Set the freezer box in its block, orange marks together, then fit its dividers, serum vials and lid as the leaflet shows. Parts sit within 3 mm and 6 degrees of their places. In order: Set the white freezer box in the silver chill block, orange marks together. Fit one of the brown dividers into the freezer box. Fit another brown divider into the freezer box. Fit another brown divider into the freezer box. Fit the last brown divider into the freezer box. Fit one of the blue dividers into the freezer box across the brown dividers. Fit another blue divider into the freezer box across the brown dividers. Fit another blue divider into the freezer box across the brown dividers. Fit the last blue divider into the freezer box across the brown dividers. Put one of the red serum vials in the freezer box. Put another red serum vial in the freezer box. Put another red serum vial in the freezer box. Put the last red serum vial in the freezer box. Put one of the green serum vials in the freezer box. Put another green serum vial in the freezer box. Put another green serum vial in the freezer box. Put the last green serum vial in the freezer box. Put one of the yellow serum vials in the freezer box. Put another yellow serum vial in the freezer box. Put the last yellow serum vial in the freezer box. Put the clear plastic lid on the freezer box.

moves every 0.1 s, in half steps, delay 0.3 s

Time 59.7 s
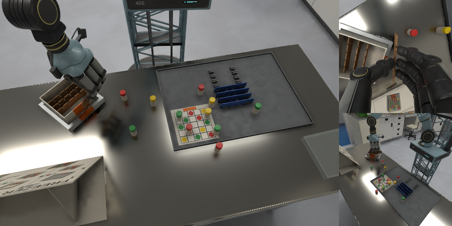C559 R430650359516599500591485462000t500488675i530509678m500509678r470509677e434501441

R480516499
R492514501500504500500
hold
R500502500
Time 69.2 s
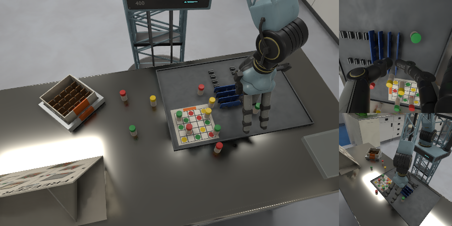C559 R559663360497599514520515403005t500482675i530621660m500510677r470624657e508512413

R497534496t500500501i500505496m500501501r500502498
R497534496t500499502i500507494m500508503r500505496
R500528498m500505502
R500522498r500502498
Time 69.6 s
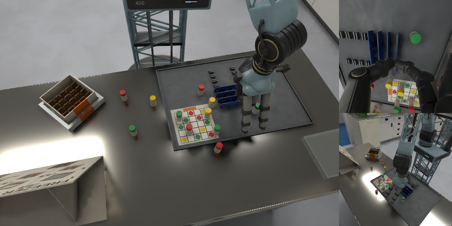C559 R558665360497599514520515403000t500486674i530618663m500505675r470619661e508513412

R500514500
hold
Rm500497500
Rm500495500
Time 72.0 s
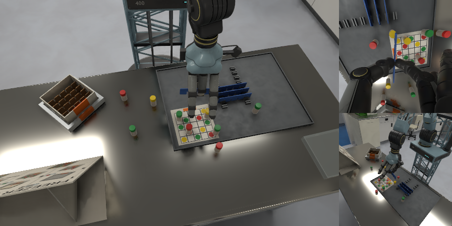C559 R518651359502599490498490401000t500487675i530607671m500508677r470597676e491495436

R366500495494522501500
R366500497494522501500
R366498497494522501500
R370496498494520501500
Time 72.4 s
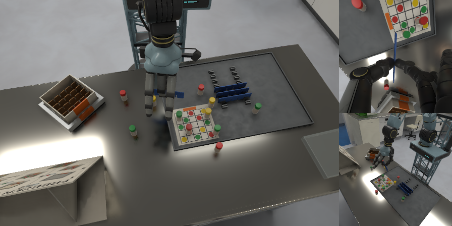C559 R490651358500599486483487402000t500487675i530607671m500508677r470597676e482492440

R372498498494520503500
R371504502494522503500
R373504504492522503500
R373500502492522503500
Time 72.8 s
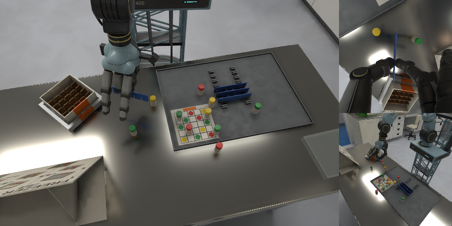C559 R461651357498598482468483407000t500487675i530607671m500508677r470597676e472492441

R372498500494522503500e451508497
R368496496494522503500
R374498497494518503500
R396502498496516503500
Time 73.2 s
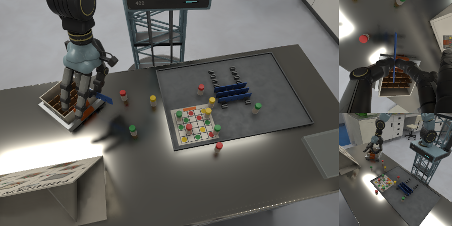C559 R434651357494597479453478415000t500487675i530607671m500508677r470597676e463493441

R425508498496512503500
R449512500496508503500
R470514501498504502500
R486512498
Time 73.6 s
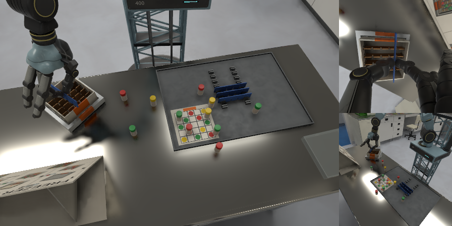C559 R409651356490597477442475422000t500487675i530607671m500508677r470597676e453496439

R495510497500502502500
hold
hold
hold
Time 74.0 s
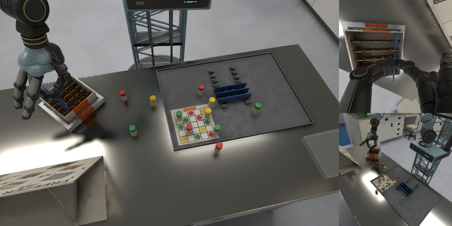C559 R403654356488596476440474424000t500487675i530607671m500508677r470597676e448498437

R500502500
R500504500502500500500
R500506500
R500508500
R500508500
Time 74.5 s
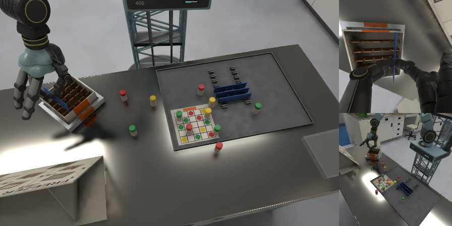C559 R403654356488596476440474424000t500487675i530607671m500508677r470597676e449498436

R496506501
R494504503
R496506503
R500510500
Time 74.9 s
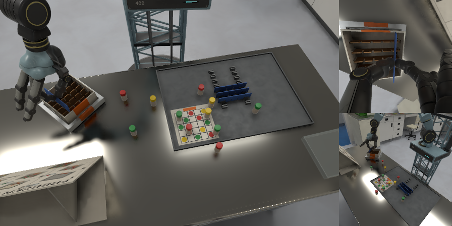C559 R403656356488597477440475424000t500487675i530607671m500508677r470597676e448499435

R502512498503500504500
R504512497505500505500
R506510497505500505500
R502510500
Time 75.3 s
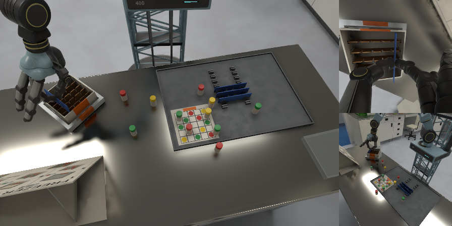C559 R402657356488597477440474424000t500487675i530607671m500508677r470597676e447500434

R500510500502500502500
R500512502
R500512500500500502500
R500510500
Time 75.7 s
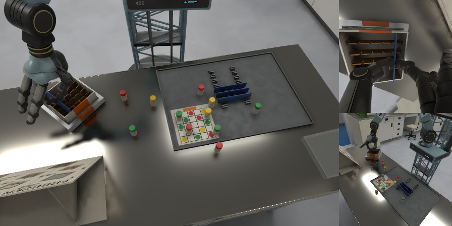C559 R403660355485597480441475423000t500487675i530607671m500508677r470597676e451501430

R500510500
R500512500
R500512500
R500510500
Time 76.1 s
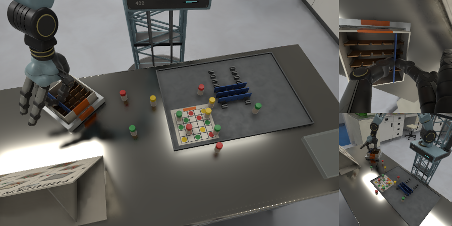C559 R403662356484597480441475423000t500487675i530607671m500508677r470597676e451502428

R502508500
hold
hold
hold
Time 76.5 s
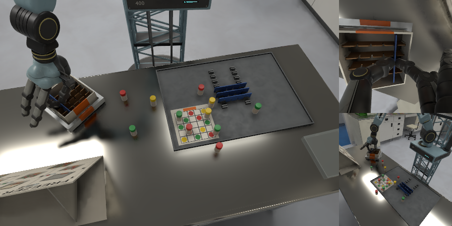C559 R403665356484597480441475423000t500487675i530607671m500508677r470597676e450504426

hold
R500500502t500504499m500495498
Rt500501500i500501500m500499500
Rt500499500m500501500
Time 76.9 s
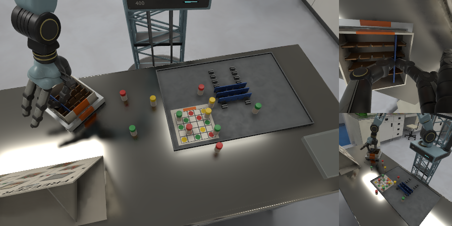C559 R403665356484597480441474423000t500487675i530607671m500508677r470597676e450504426

hold
Rt500499500
Rt500498500i500499501m500501500
Rt500496500i500498502m500503500
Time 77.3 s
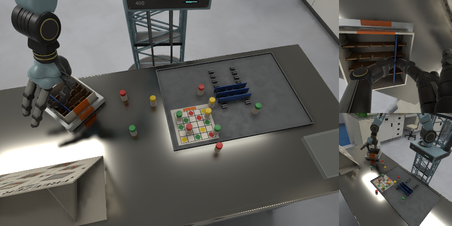C559 R403665356484597480441475423000t500486676i530607671m500509677r470597676e450504426

Ri500499501m500504500
Rt500496500m500504500
Rm500504501
R500500500m500504501
